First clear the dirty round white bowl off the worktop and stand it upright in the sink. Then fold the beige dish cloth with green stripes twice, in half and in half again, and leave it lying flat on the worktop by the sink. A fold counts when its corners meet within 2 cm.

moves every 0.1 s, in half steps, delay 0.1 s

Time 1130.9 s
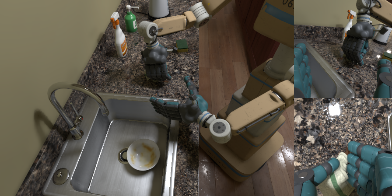C551 R505686445522597490469497405018t500477678i543521682m514521682r486521682l457521682e560632497 L515666391443511581578477558156t500597680i543407683m514407683r486407683l457407683e624622364

R506480497t500487502i500512501m500512501r500512501l500512501
R505474494t500493502i500506501m500506501r500506501l500507501
R507470495t500491501i500508500m500508500r500508500l500508500
R507468495i500504500m500504500r500504500l500504500
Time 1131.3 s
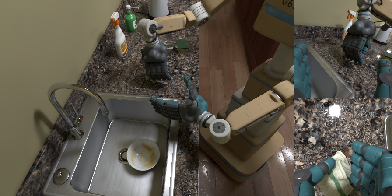C551 R506682444523597490469498405037t500468680i543531683m514531683r486531683l457531683e559631497 L515666391443511581578477558156t500597680i543407683m514407683r486407683l457407683e624622364

R506466497t500494500i500505500m500505500r500505500l500505500
R504468498499496504500
R500476500496486510500
R497486503495478517500
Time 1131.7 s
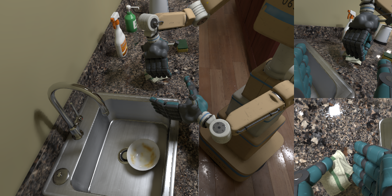C551 R506676444521597490471496404048t500462680i543536683m514536683r486536683l457536683e558630498 L515666391443511581578477558156t500597680i543407683m514407683r486407683l457407683e624622364

R497490503494474519500
R499492504494474519500t500499500
R497492503495476520500
R497492503495476520500
